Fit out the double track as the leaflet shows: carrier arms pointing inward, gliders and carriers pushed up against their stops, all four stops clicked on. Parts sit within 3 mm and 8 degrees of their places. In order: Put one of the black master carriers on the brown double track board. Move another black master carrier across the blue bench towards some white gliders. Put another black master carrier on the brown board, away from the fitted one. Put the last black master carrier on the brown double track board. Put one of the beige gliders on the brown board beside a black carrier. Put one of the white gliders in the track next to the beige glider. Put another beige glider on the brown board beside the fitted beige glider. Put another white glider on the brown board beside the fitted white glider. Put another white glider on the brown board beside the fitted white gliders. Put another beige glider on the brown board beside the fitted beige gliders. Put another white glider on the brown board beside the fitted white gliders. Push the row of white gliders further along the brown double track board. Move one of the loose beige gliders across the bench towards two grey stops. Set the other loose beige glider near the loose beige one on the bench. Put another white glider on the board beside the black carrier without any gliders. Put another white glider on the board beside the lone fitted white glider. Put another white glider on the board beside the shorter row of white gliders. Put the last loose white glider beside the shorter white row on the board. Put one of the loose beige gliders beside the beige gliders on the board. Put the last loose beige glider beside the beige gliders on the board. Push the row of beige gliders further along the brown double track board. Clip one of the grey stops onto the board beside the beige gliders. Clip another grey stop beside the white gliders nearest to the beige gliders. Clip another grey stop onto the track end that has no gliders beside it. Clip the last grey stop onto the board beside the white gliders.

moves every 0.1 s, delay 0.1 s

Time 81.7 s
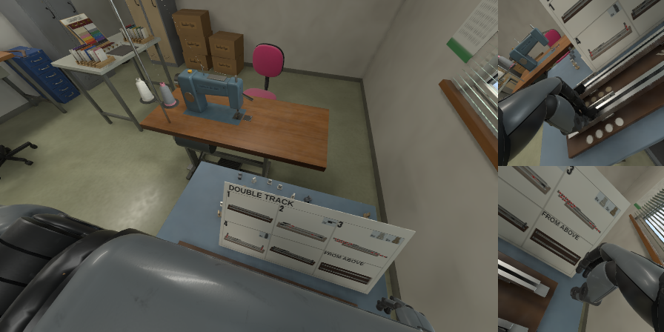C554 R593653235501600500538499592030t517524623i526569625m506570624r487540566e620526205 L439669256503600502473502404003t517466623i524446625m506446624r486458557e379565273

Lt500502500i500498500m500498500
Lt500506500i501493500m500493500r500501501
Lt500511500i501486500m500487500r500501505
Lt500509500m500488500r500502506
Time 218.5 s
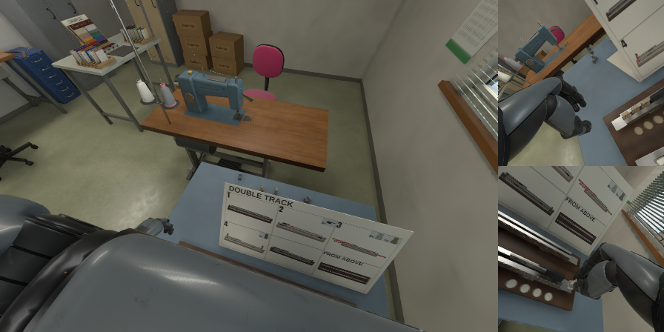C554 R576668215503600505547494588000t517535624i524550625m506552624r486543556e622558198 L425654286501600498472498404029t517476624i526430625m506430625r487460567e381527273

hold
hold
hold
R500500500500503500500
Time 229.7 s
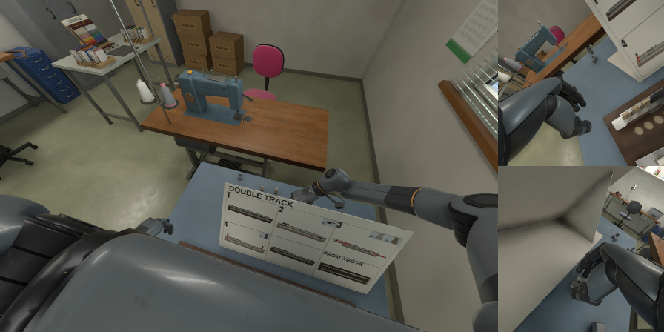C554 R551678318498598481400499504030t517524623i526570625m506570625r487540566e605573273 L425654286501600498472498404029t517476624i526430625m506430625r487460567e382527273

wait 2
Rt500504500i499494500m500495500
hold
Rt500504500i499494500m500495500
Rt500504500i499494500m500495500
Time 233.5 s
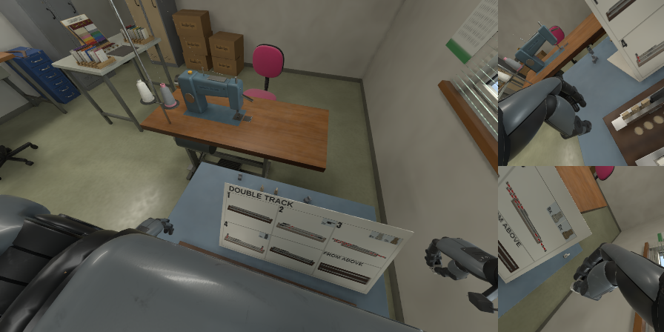C554 R624632263522595480506519598001t516536623i524552625m506553624r487542557e607504203 L425654286501600498472498404029t517476624i526430625m506430625r487460567e382527273

R466527450501510505500
R462525454505511508500
R458522455509511510500e511518494
R454521456511512511500
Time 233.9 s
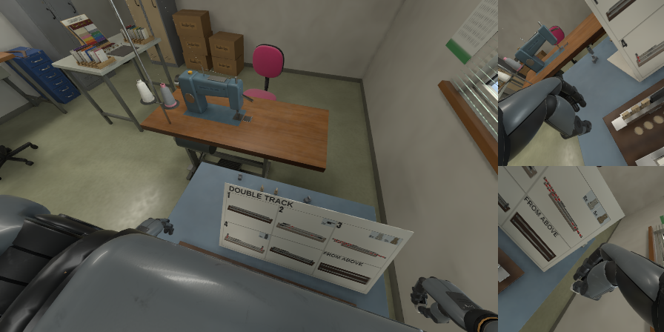C554 R610643242513597479519518596001t517535623i524552625m506553624r486543556e609507203 L425654286501600498472498404029t517476624i526430625m506430625r487460567e381527273

R453520458513513512500
R455521461514513511500
R455523460514513510500
R461527465512512508500
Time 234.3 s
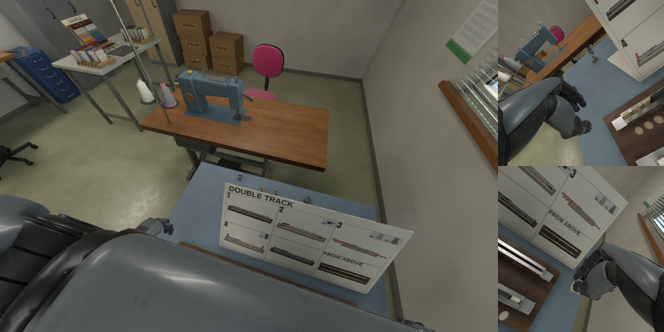C554 R587653223493600501537502593001t517535623i524552625m506553624r486543556e620529200 L425654286501600498472498404029t517476624i526430625m506430625r487460567e382527273

R472533477509508505500
R482534489505504503500
R491527497501502501500
R497517501t501510497i499493497
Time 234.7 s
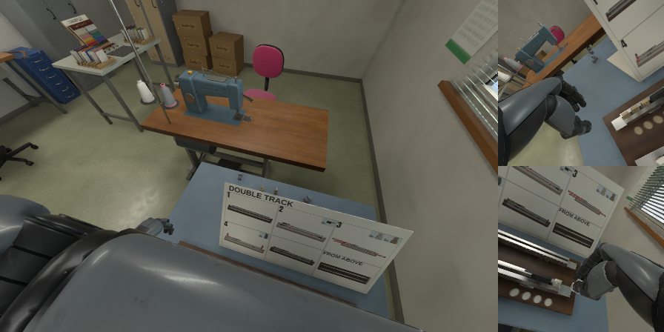C554 R576666215486598514547494588001t517535623i524552625m506553624r486543556e622553196 L425654286501600498472498404029t517476624i526430625m506430625r487460567e381527274

R499507501t501511497m500497499
R500502500t501509497m500498499
hold
hold
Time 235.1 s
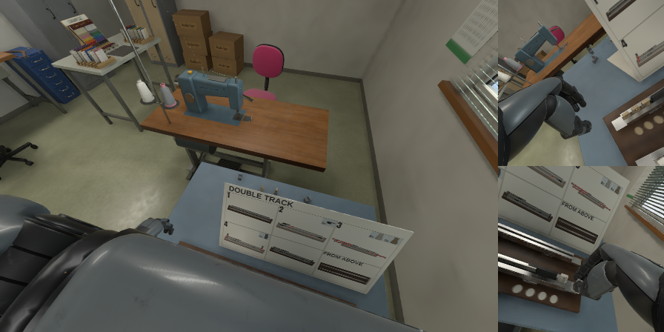C554 R576669215487598513548494588001t516535623i524552625m506553625r486543556e622554196 L425654286501600498472498404029t517476624i526430625m506430625r487460567e382527273

hold
R500500500500499500500
R498501501501495500500
R497501502502491500500
R497502503502489500500
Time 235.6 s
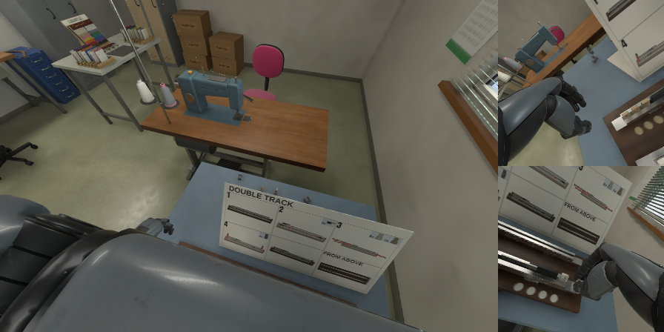C554 R575669215486598514543494590001t516535623i524552625m506553624r486543556e622554196 L425654286501600498472498404029t517476624i526430625m506430625r487460567e382527273

R497502503502489500500
R497502502502493501500
R496502501501497501500
hold
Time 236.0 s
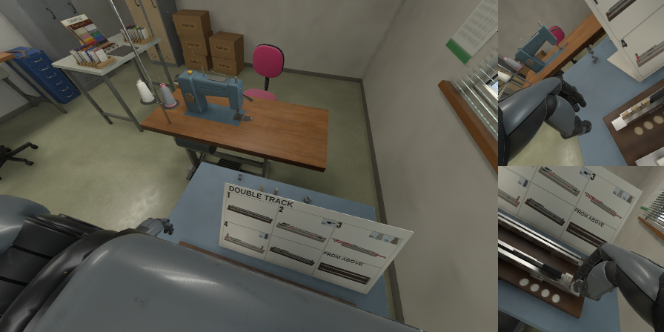C554 R573670216484598515532491594001t516535623i524552625m506553624r486543556e622554197 L425654286501600498472498404029t517476624i526430625m506430625r487460567e381527273

hold
hold
Rt501505499i500496499m500499500
Rt500501500i500499500m500499500
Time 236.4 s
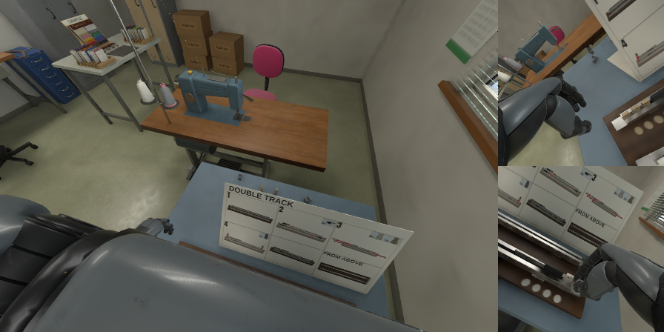C554 R573670216484598515531491595001t516535623i524552625m506553625r486543556e622555197 L425654286501600498472498404029t517476624i526430625m506430625r487460567e382527273

Rt500499500i500501500m500501500
Rt500498500i500502500m500502500
Rt500498500m500503500
Rt500497500i500503500m500503500
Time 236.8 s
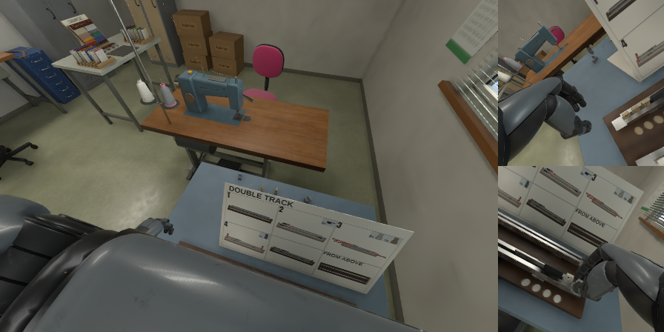C554 R573670216484598515531491595005t516533623i524554625m506555625r486543556e622555197 L425654286501600498472498404029t517476624i526430625m506430625r487460567e381527273

Rt500493500i501514501m500510500r500499503
Rt501489500i501515500m500513500r500498506
Rt501492500i501513500r500498508
Rt501497500i501505499r500499506
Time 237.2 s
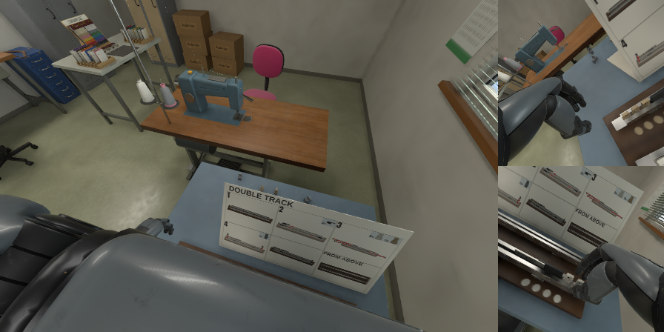C554 R573670216484598515531491595025t516525623i525566626m506566625r487541560e622555197 L425654286501600498472498404029t517476624i526430625m506430625r487460567e381527273

Rr500500504
Rt500501500r500500503
R503500499498500497500
R510500497494500492500
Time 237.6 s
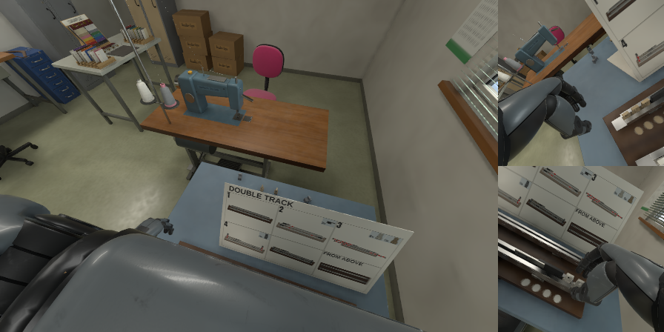C554 R573670216485598514531492595029t517524623i526569625m506569625r487540566e622555197 L425654286501600498472498404029t517476624i526430625m506430625r487460567e381527273

R515501499491500489500
R516505506491500489500
R513508510493500491500
R508509510
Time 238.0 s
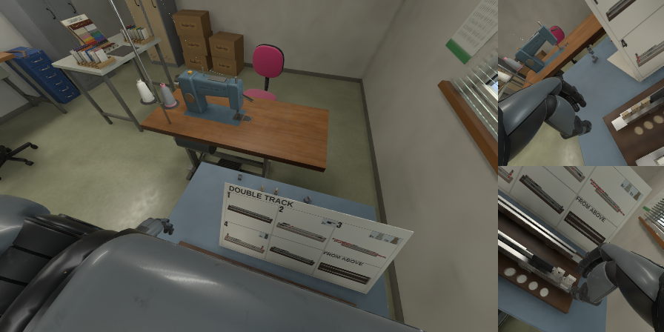C554 R580672217499600502530498595029t517524623i526569625m506569625r487540567e623552197 L425654286501600498472498404029t517476624i526430625m506430625r487460567e382527273

R503507507
hold
R500501501
hold
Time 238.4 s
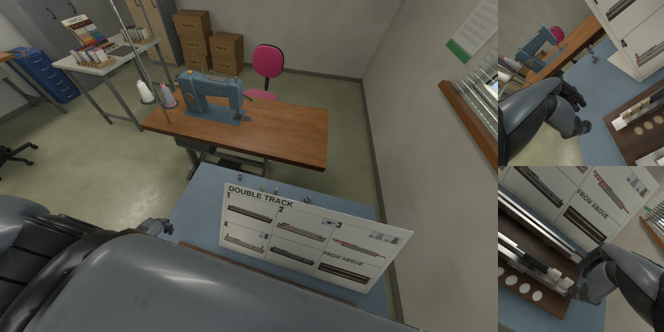C554 R581675219501600501530499595029t517524623i526569625m506569625r487541567e623554197 L425654286501600498472498404029t517476624i526430625m506430625r487460567e381527273

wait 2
R499500500
R497499500
R495499500
R495500501
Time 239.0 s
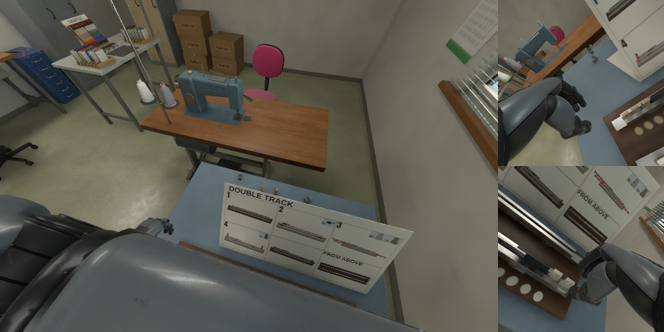C554 R581674219501600501530499595029t517524623i526569625m506569625r487541567e623554197 L425654286501600498472498404029t517476624i526430625m506430625r487460567e381527273

R495500502
R495500502
R495500501
R495500501
